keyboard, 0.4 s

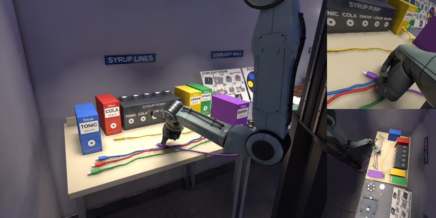R 9 481 884, -27 96 11, 40 0 92, 5, tips 22 39 129, 24 74 131, 8 53 90, -14 48 80. Base. Camera 1364, 0 33 94, 100 1 0

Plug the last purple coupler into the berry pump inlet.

> a4 f29 w3
